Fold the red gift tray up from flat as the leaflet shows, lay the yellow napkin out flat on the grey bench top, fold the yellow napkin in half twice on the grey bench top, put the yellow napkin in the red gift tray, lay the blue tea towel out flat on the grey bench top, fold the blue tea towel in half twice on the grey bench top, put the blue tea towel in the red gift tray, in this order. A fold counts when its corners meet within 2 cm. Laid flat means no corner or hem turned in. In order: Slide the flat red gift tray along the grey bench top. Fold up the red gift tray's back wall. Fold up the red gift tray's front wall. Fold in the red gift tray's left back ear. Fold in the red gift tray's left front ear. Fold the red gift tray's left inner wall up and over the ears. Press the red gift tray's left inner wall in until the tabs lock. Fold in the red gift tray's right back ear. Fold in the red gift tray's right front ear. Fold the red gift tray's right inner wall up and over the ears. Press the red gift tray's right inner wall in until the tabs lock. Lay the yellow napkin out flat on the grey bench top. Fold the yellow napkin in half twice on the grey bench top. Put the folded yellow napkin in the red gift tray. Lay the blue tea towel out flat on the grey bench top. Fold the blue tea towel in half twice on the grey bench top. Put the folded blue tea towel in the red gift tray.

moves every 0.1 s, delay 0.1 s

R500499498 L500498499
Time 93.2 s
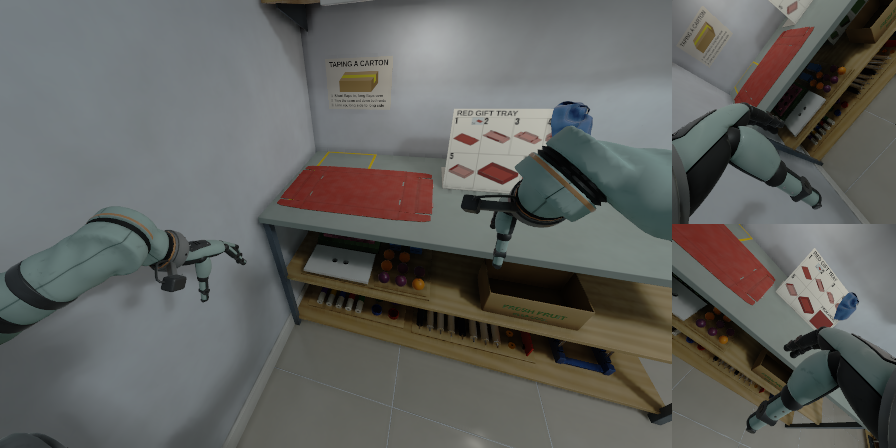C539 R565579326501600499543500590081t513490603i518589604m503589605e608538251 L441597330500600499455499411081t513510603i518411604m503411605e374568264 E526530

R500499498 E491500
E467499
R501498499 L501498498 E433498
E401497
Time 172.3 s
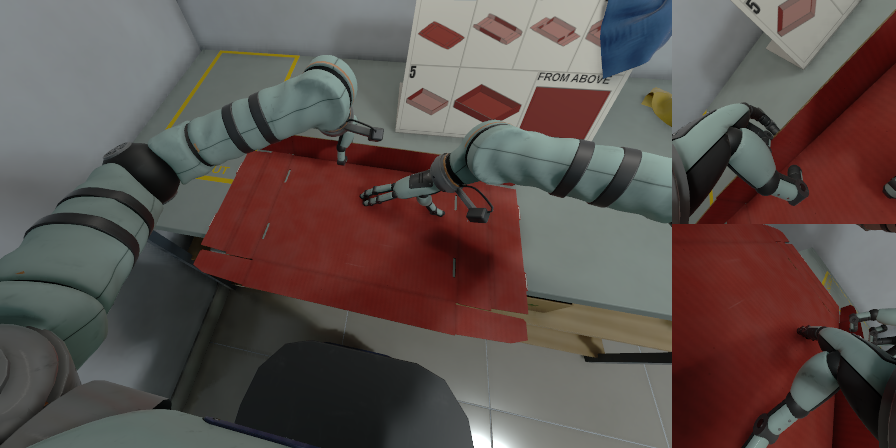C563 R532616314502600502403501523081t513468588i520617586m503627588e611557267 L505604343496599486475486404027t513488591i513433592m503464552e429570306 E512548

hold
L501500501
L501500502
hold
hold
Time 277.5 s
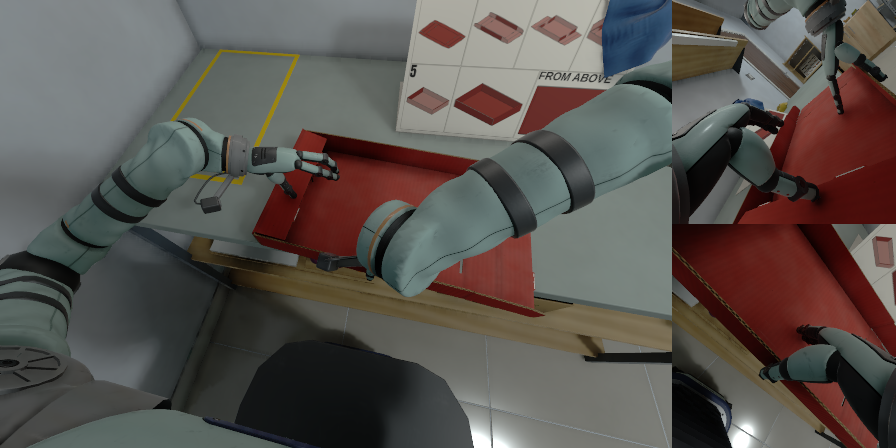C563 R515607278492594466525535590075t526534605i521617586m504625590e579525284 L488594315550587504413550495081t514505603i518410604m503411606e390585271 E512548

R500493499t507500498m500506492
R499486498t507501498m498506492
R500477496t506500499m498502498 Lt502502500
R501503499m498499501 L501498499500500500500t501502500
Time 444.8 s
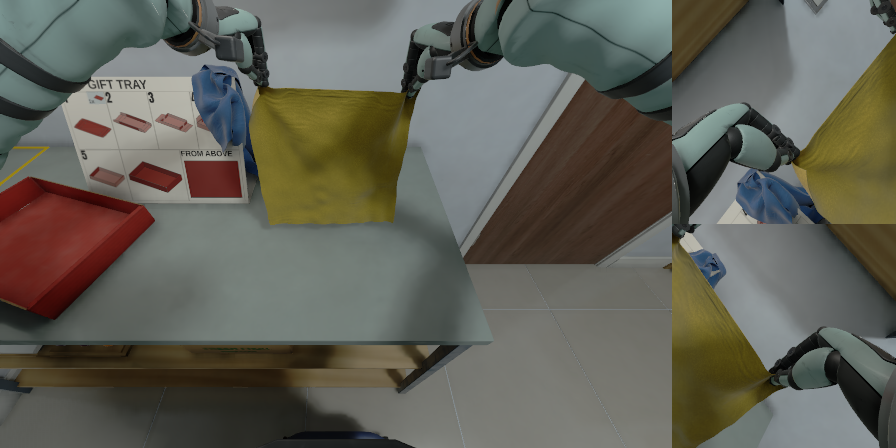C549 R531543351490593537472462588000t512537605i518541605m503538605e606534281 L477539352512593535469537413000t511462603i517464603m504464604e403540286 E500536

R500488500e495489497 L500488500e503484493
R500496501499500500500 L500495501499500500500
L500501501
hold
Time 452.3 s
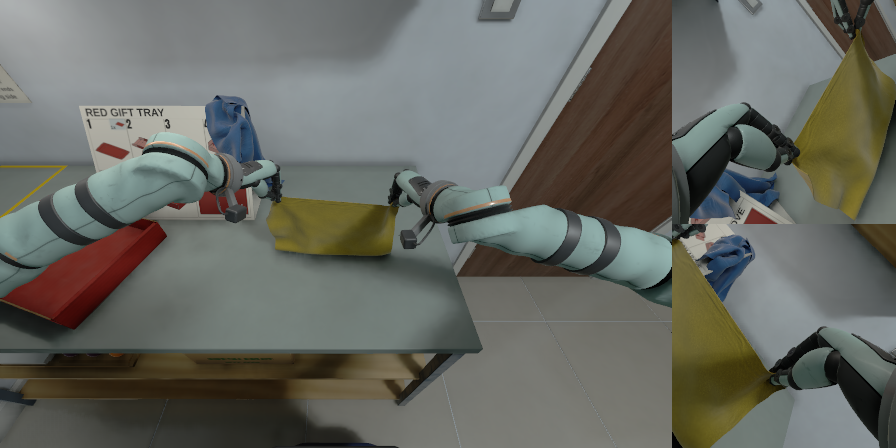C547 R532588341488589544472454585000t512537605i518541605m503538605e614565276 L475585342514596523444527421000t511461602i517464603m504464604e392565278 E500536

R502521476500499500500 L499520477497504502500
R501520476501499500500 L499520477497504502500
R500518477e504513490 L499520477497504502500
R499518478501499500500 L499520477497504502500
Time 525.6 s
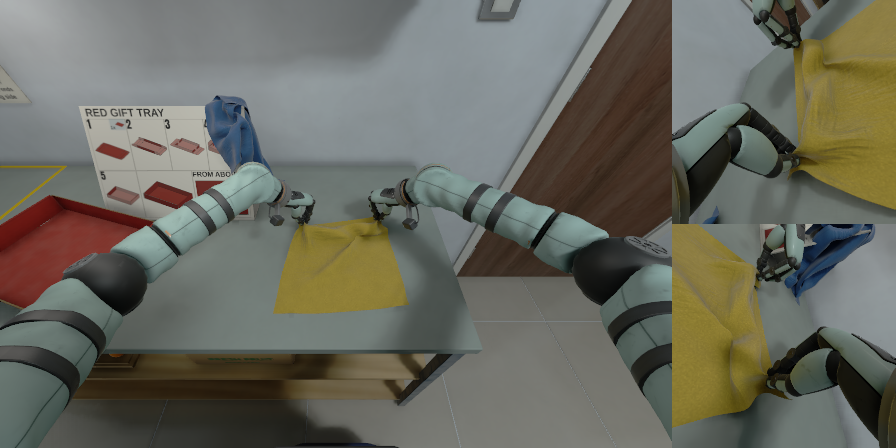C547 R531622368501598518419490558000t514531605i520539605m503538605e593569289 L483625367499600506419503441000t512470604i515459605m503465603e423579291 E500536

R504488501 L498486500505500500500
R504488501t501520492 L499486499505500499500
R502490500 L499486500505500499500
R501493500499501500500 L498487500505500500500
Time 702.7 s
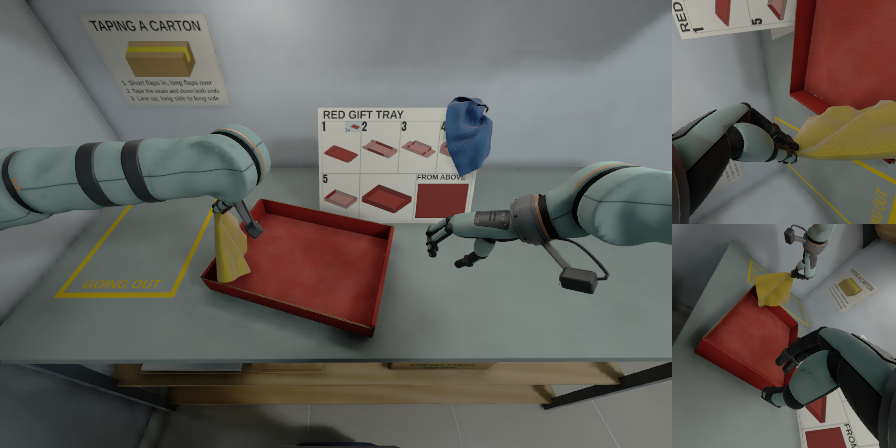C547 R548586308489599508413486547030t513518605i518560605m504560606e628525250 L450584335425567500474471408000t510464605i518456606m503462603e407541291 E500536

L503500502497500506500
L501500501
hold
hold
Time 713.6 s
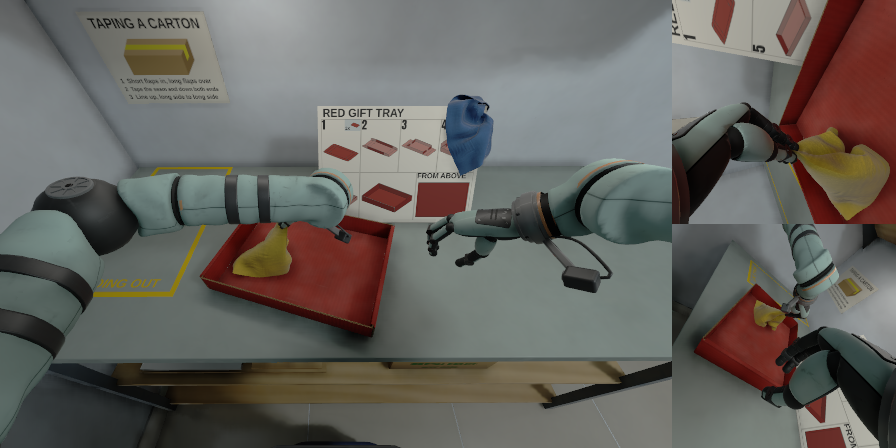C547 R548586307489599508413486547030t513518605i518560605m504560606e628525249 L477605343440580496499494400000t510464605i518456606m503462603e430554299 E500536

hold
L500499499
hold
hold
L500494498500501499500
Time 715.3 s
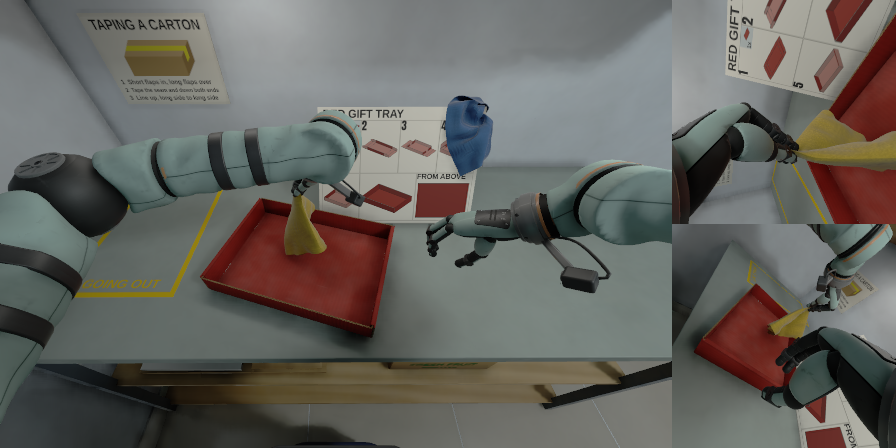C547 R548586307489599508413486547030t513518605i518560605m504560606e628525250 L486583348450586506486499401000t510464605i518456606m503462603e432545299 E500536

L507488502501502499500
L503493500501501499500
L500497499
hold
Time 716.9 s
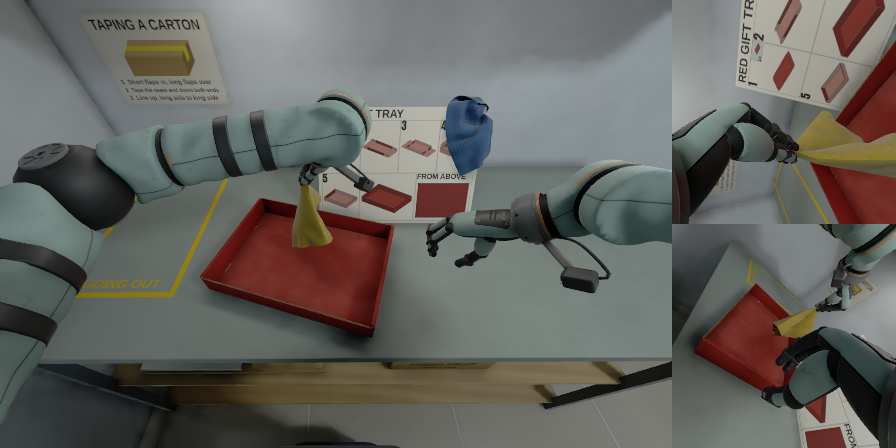C547 R548586307489599508413486547030t513518605i518560605m504560606e628525250 L489579349451587507484499401000t510464605i518456606m503462603e435544300 E500536

hold
hold
hold
hold
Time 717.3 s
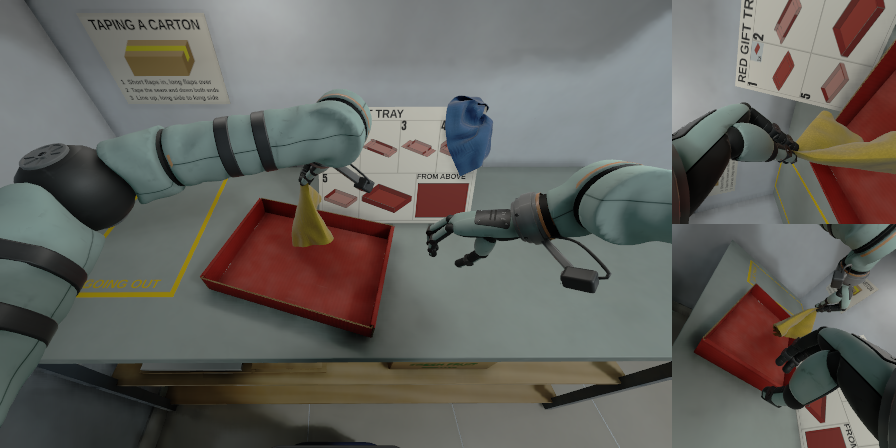C547 R548586307489599508413486547030t513518605i518560605m504560606e628525250 L489579349451587507484499401000t510464605i518456606m503462603e435544300 E500536

hold
hold
hold
R492499498502499498500t500499500i500502500m500502500 L496498500499502499500
R484499498504498497500t500493500i500507500m500507500 L493497502499505497500
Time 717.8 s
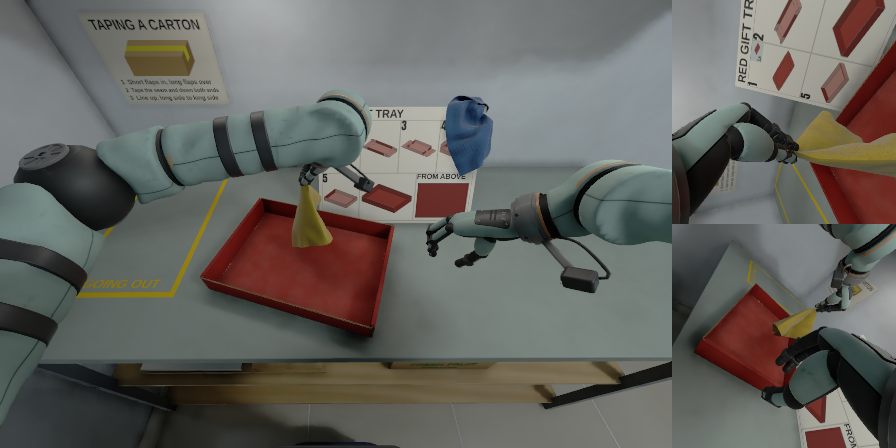C547 R548586307489599508413486547030t513518605i518560605m504560606e627524251 L489579350452587507484499401000t510464605i518456606m503462603e434544300 E500536

R475498497506498495500t500488500i500511500m500511500e487491521 L490497503498508495500
R468499496507498494500t500490500 L487496504497510495500
R466499497508498493500i500506500 L486497504497510495500
R467498499509497493500 L486498504497510494500
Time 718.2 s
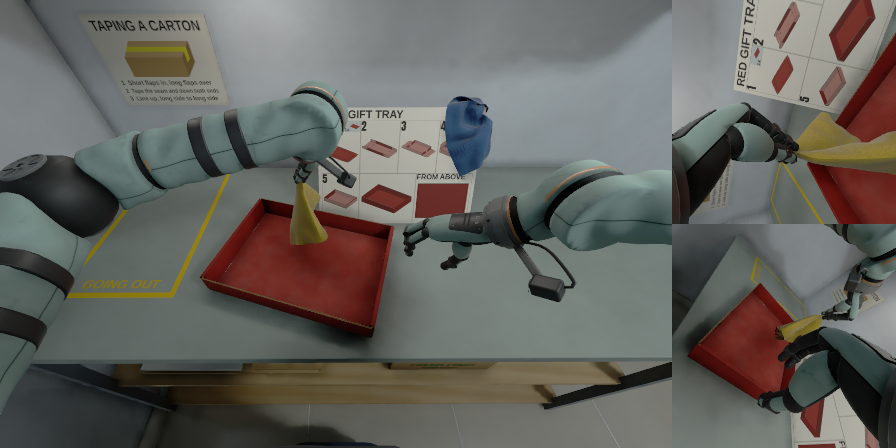C547 R539587307495599516411489544048t513509605i518570605m504570606e622522258 L486579351457590509473497404000t510464605i518456606m503462603e427546299 E500536

R468498499509497494500 L487497505497511494500
R468499498509498494500 L488497505497511494500
R468499499509498494500 L488497505497510494500
R468498500509497494500 L487497505497510494500
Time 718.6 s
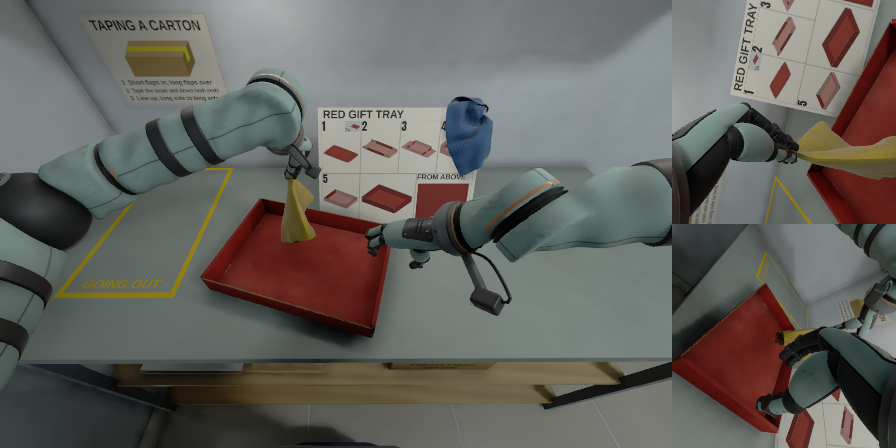C547 R523587308506595530408494538052t513507605i518572605m504571606e608520275 L481578354468594511455495411000t510464605i518456606m503462603e417551295 E500536

R468498501509497494500 L487497505497511494500
R468499502508498494500e461494524 L487497505497511494500
R469500503507498495500 L487496505497510495500
R470500504506498497500 L487496504497510495500
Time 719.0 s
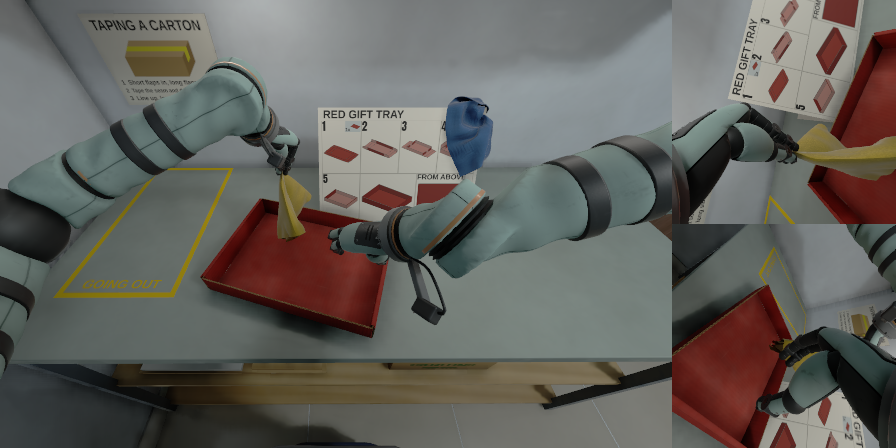C547 R510586310513590542406498535052t513507605i518572605m504571606e592517286 L475577357478597510441495419000t510464605i518456606m503462603e411554293 E500536

R471499505506499498500 L488497504497510494500
R470499505506499498500 L489497504497511494500
R469500506506498498500 L488497505497511494500
R470500507506498498500 L487497505497510495500
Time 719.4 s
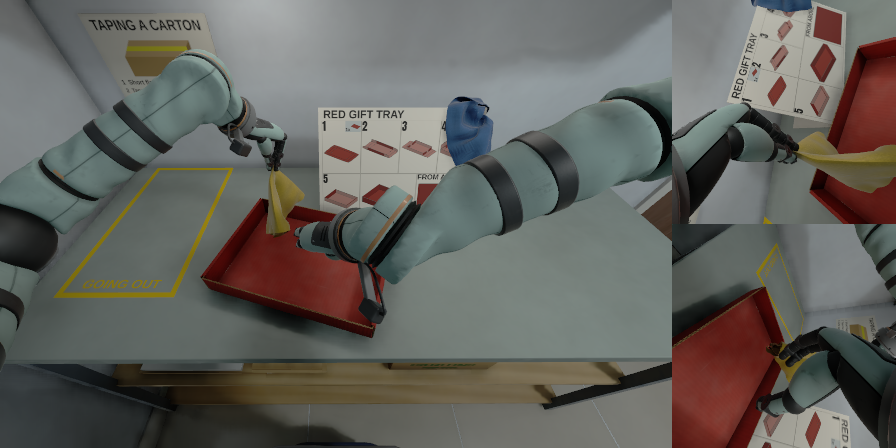C547 R498587312516586549406499533052t513507605i518572605m504571606e580517290 L471577359487599509430497429000t509464605i518456606m503462603e408556291 E500536

R470500507506499498500 L490497504497508496500
R471499506506499498500 L494497502498506497500
R471500507506498498500 L498498500
R472500507506498498500e469504502
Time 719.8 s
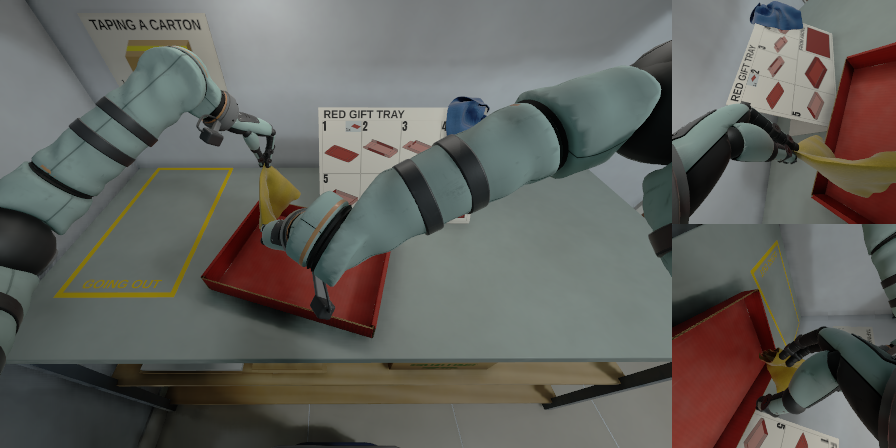C547 R485587316518581556405500531052t513507605i518572605m504572606e566519294 L467576361495600506421499439000t509464605i518457606m503462603e408557290 E500536

R478500505505498498500
R485499503504499499500
R493498502
R499498500
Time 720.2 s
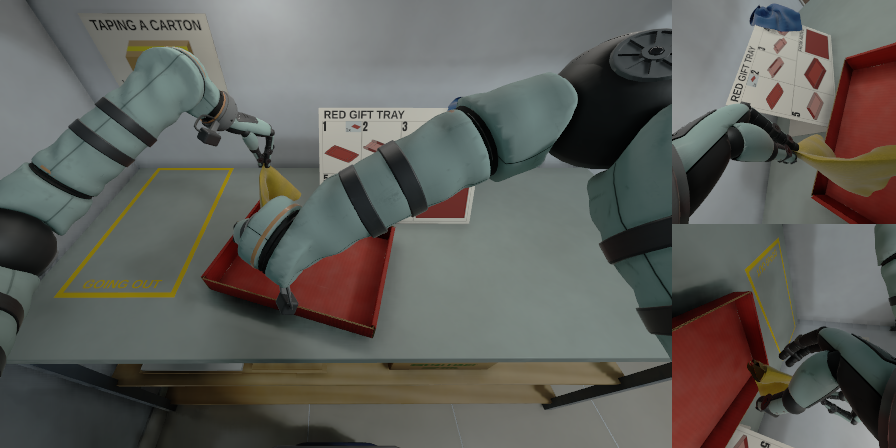C547 R474588320520576562404501529052t513507605i518572605m504572606e554520294 L467576361495600506421499439000t509464605i518457606m503462603e408557291 E500536

hold
hold
hold
hold
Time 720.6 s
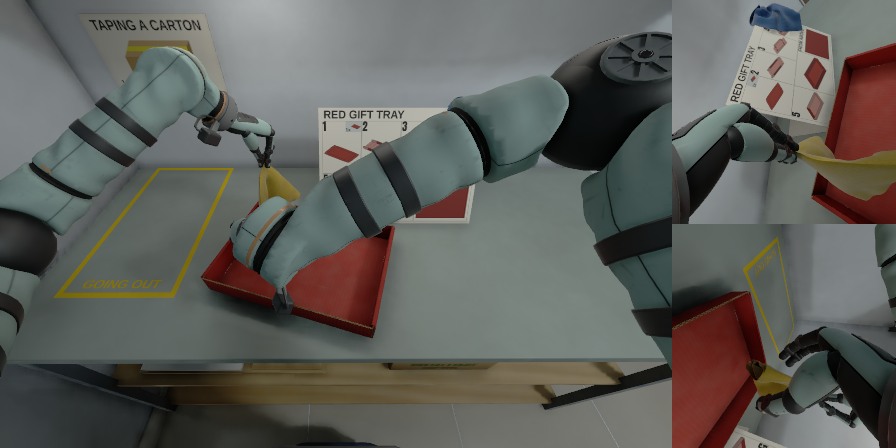C547 R474588320520576562404501529052t513507605i518572605m504572606e554520294 L467576361495600506421499439000t509464605i518457606m503462603e408557291 E500536

L502498499
R502498499
hold
hold
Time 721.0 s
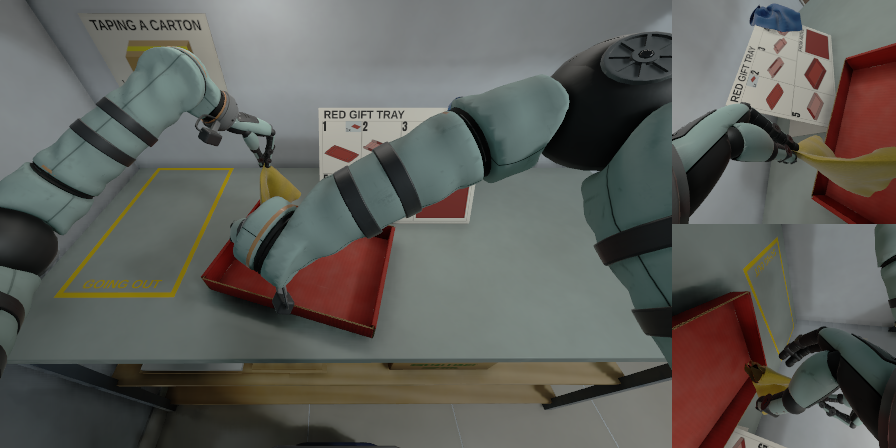C547 R474588320520576562404501529052t513507605i518572605m504572606e554520294 L467576361495600506421499439000t509464605i518457606m503462603e408557291 E500536

hold
hold
hold
hold
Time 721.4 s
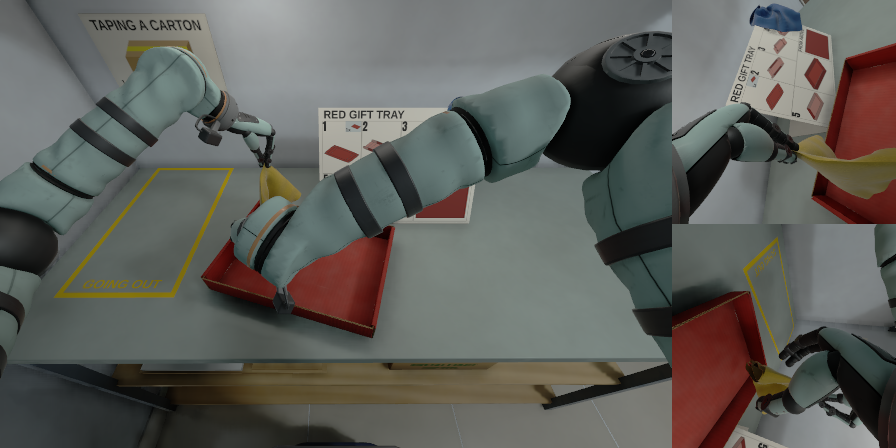C547 R474588320520576562404501529052t513507605i518572605m504572606e554520294 L467576361495600506421499439000t509464605i518457606m503462603e408557291 E500536

hold
hold
hold
hold
R500500502500498500500
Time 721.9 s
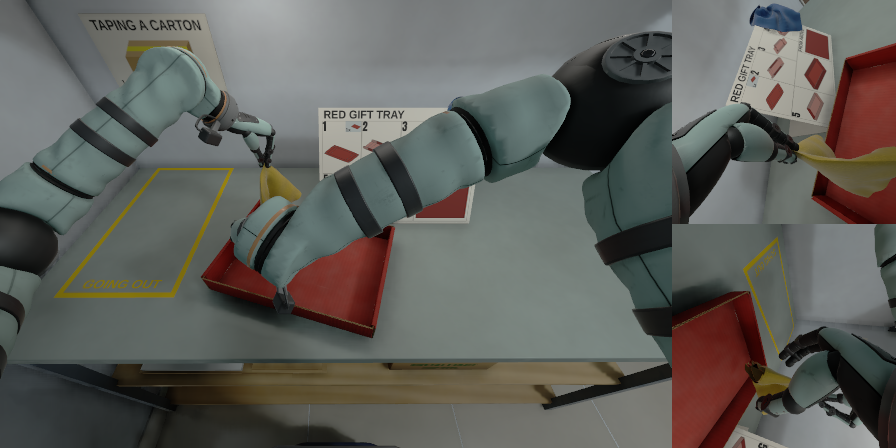C547 R474588320520576562404501529052t513507605i518572605m504572606e554520294 L467576361495600506421499439000t509464605i518457606m503462603e408557291 E500536

R498501507501495500500
R497503511502493500500
R496504514502492500500
R495504515502491500500
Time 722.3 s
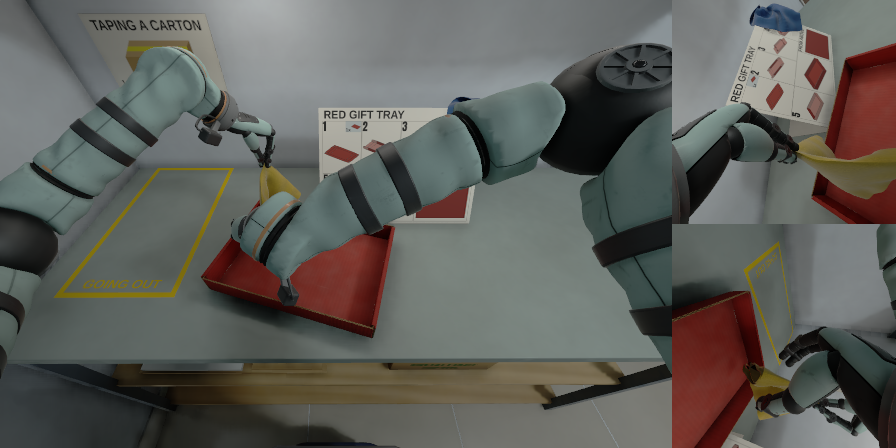C547 R472589324515575565402501521052t513507605i518572605m504572606e556524295 L467576361495600506421499439000t509464605i518457606m503462603e408557291 E500536

R494504516503490500500
R495504515503490500500
R496504514502491500500
R497505514502493500500
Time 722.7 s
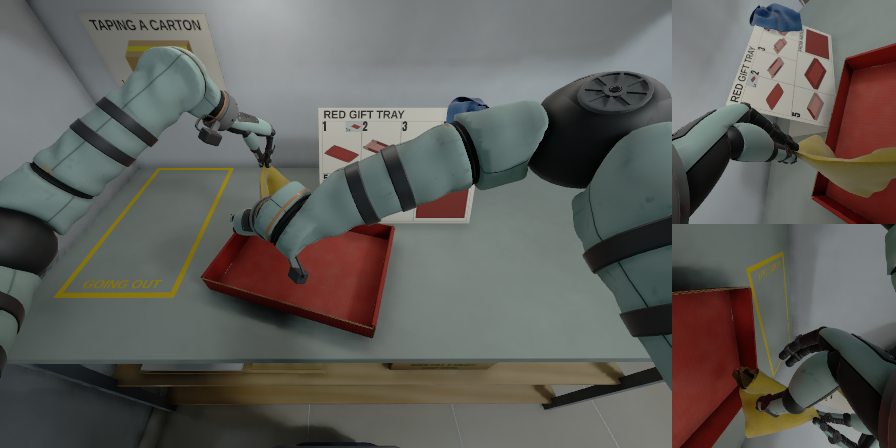C547 R469592332506572569400501507052t513507605i518572605m504572606e557528297 L467576361495600506421499439000t509464605i518457606m503462603e408557291 E500536

R498507514501495500500
R499510513
R500511512
R501509509
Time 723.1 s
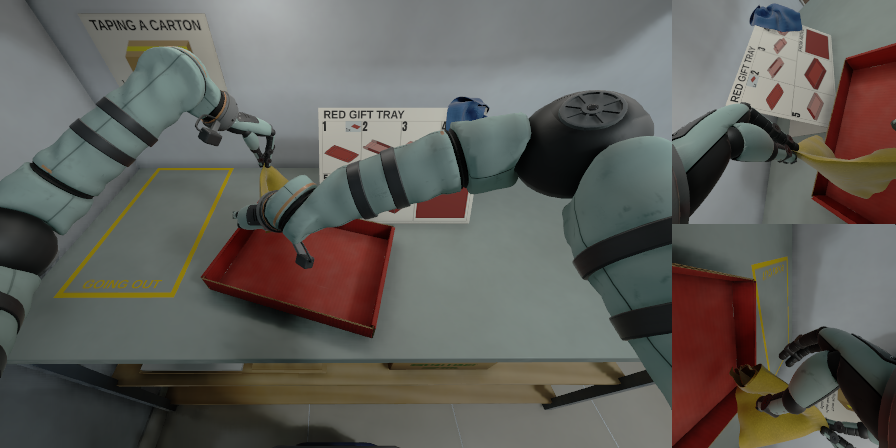C547 R468595337502572570400501501052t513507605i518572605m504572606e556531297 L467576361495600506421499439000t509464605i518457606m503462603e408557291 E500536

R501505506
R501501502
hold
R502499499
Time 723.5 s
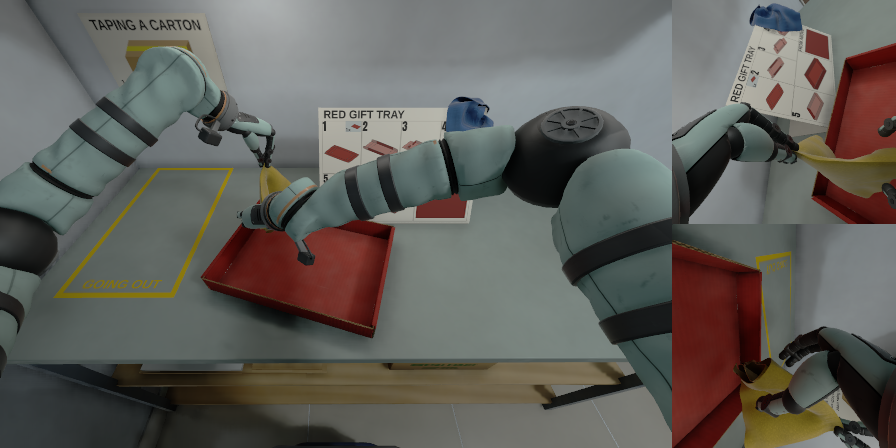C547 R468598341502571570400501501052t513507605i518572605m504572606e556534298 L467576361495600506421499439000t509464605i518457606m503462603e408557290 E500536

hold
hold
hold
R500500498501500501500t500506500i500495500m500495500
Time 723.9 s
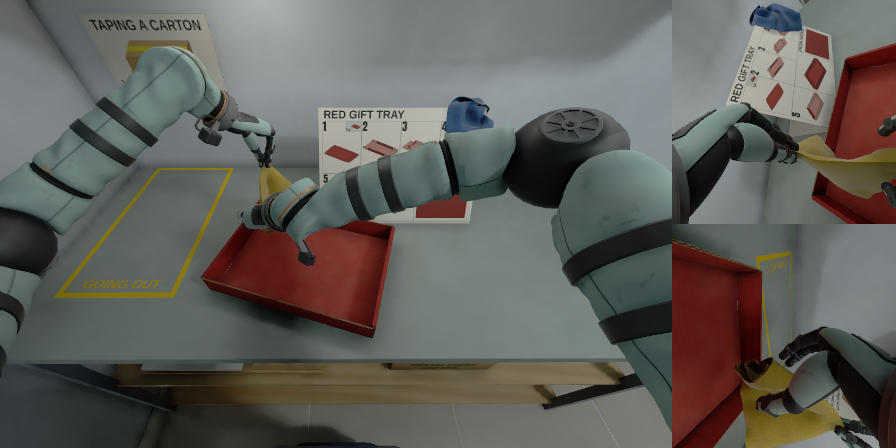C547 R468599341502571570400501501052t513507605i518572605m504572606e556534298 L467576361495600506421499439000t509464605i518457606m503462603e408557291 E500536

R500502497
Ri500495500m500495500
Rt500504500i500495500m500495500
R501499499t500504500i500495500m500494500
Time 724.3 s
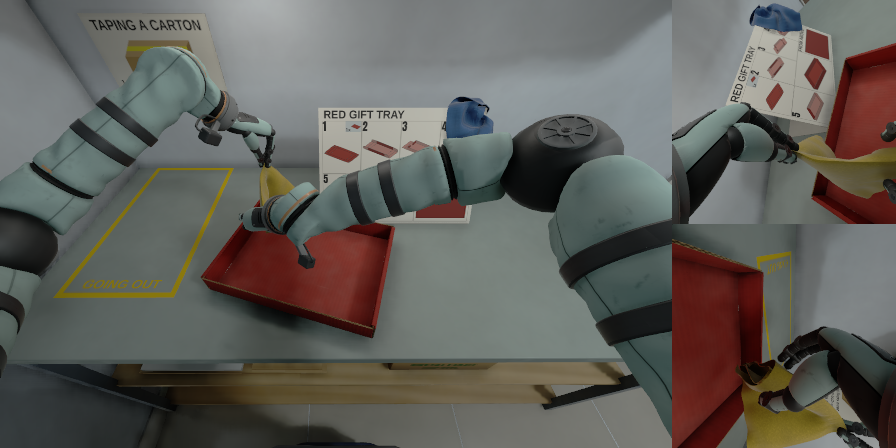C547 R468599341501571570400500501042t513512605i518567605m504567606e556536298 L467576361495600506421499439000t509464605i518457606m503462603e408557291 E500536

Rt500504500i500495500m500494500
Rt500504500i500495500m500494500
Rt500504500i500495500m500494500
Rt500504500i500495500m500494500
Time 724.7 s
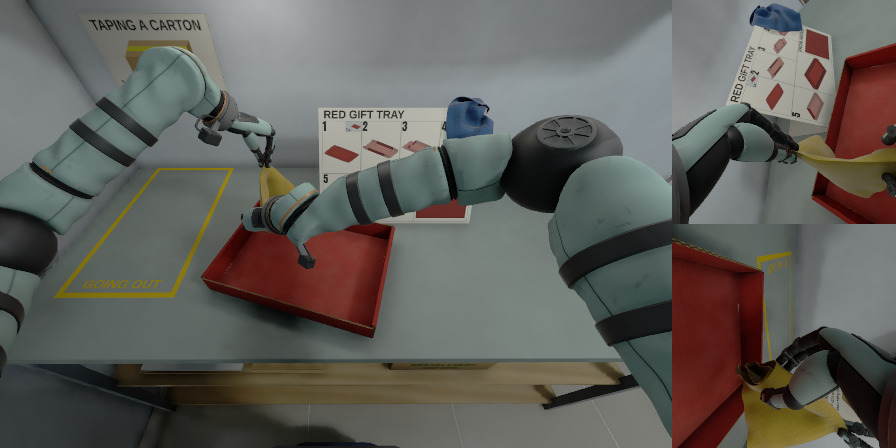C547 R468600341501571571400500501030t513517605i518560605m504558606e556536298 L467576361495600506421499439000t509464605i518457606m503462603e408557291 E500536

Rt500505500i500495500m500494500
Rt500505500i500495500m500494500
Rt500505500i500495500m500494500
Rt500505500i500495500m500494500
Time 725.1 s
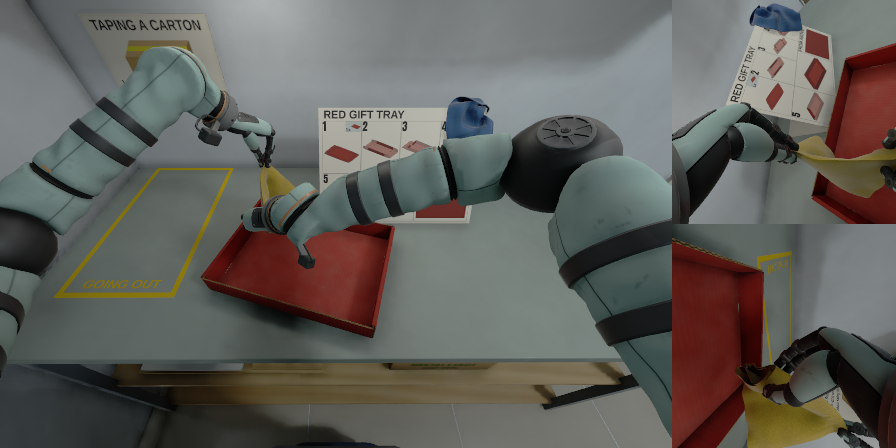C547 R468600341501571571400500501018t513522605i518554605m504551606e556536298 L467576361495600506421499439000t509464605i518457606m503462603e408557291 E500536

Rt500505500i500495500m500494500
Rt500505500i500495500m500494500
Rt500505500i500495500m500494499
Rt500506500i500494500m500494499
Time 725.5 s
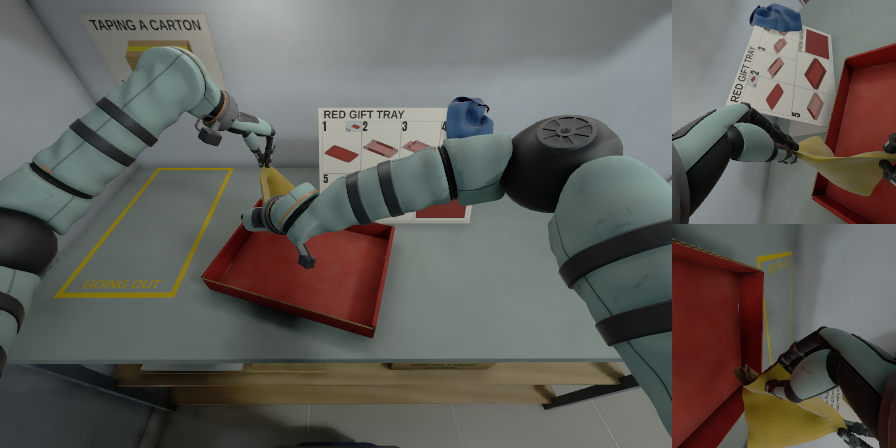C547 R468600341501571571400500501008t513527605i518549606m504545606e556536298 L467576361495600506421499439000t509464605i518457606m503462603e408557291 E500536

Rt500506500i500494500m500494500
Rt500506500i500494500m500495500
Rt500508499i500493498
Rt500507498i500496499m500496498
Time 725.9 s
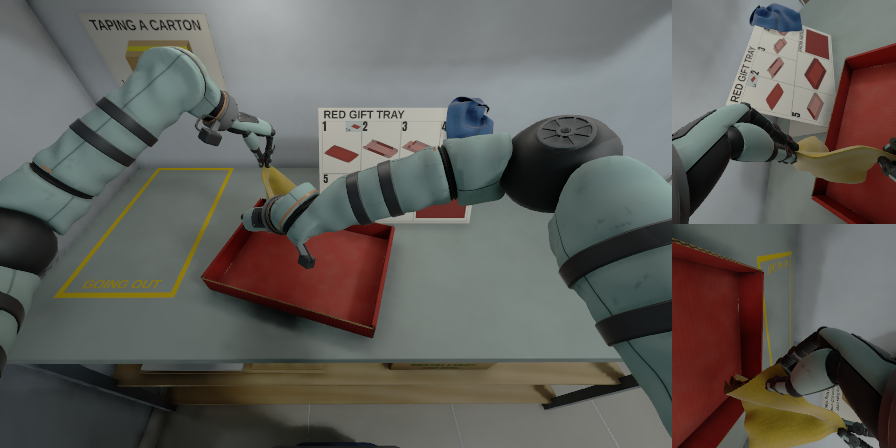C547 R468600341501571571400500501002t513529606i518543606m503542607e556536298 L467576361495600506421499439000t509464605i518457606m503462603e408557291 E500536

Rt501515495i499492497m500493496
Rt502522493i498489496m501491495
Rt502524491i498486494m501490495
hold
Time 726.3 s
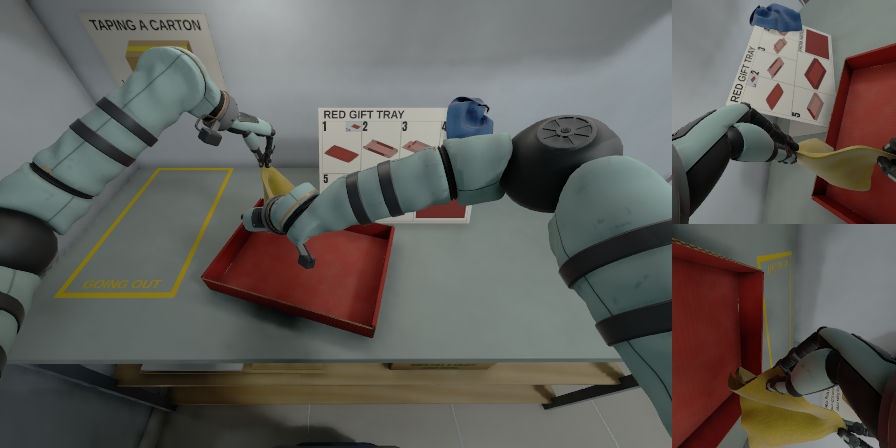C547 R468600341501571571400500501000t512529606i516542605m504542607e556536298 L467576361495600506421499439000t509464605i518457606m503462603e408557291 E500536

hold
hold
hold
R501499499
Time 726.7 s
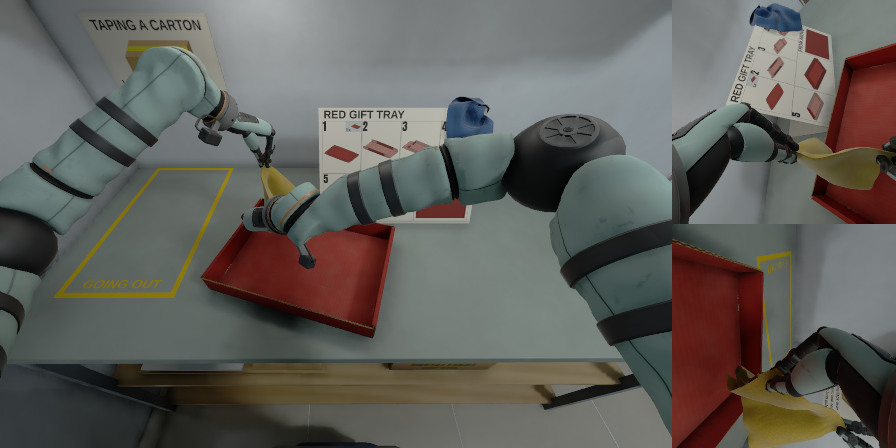C547 R468600341501571571400500501000t512528606i518541605m502542608e556536298 L467576361495600506421499439000t509464605i518457606m503462603e408557291 E500536

hold
hold
hold
hold
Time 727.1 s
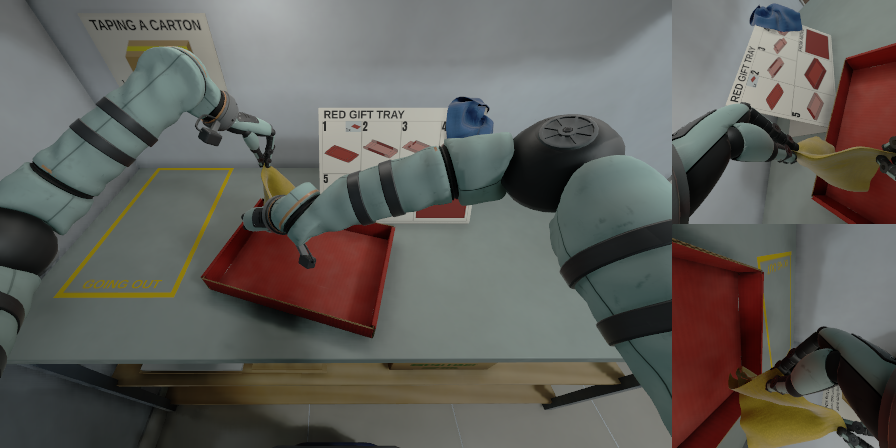C547 R468599341501571571400500501000t512528606i518541605m502542607e557536298 L467576361495600506421499439000t509464605i518457606m503462603e408557291 E500536

hold
hold
hold
hold
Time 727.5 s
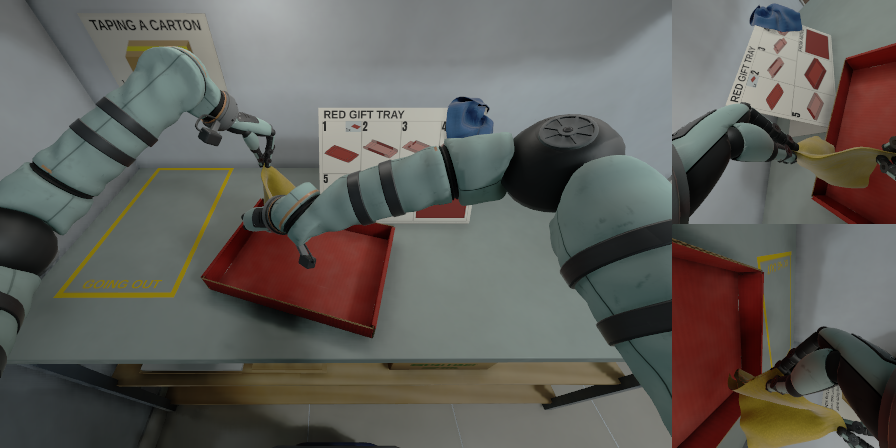C547 R468599341501571571400500501000t512528606i518541605m502542607e557536298 L467576361495600506421499439000t509464605i518457606m503462603e408557291 E500536

hold
hold
hold
hold
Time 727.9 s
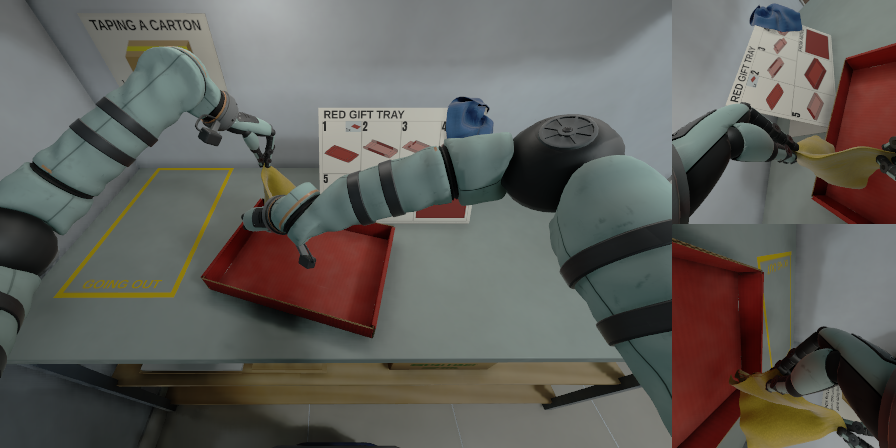C547 R468599341501571571400500501000t512528606i518541605m502542607e557536298 L467576361495600506421499439000t509464605i518457606m503462603e408557291 E500536

hold
R500499499
Rt503526490m502490494
Li497517493
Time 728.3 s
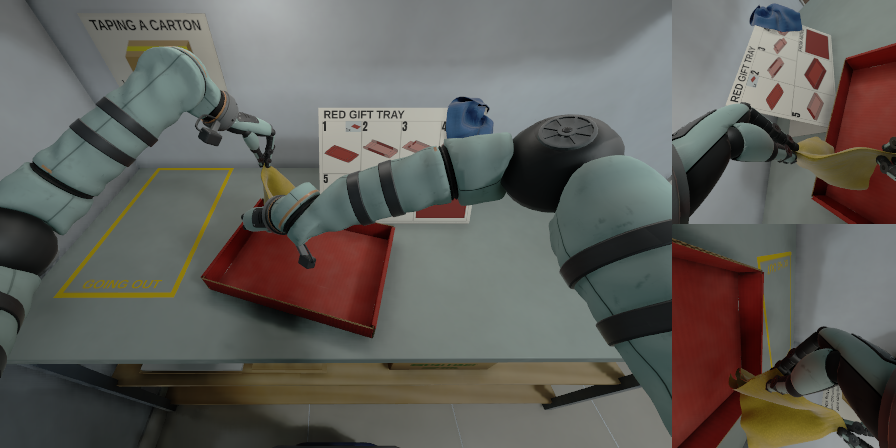C547 R468600341501571571400500501000t512528606i518541605m502542607e556536298 L467576361495600506421499439000t509464605i518457606m503462603e408557291 E500536

Lt506476491
Li497516493
R501497498
R499497496498501500500 L500499499500501500500
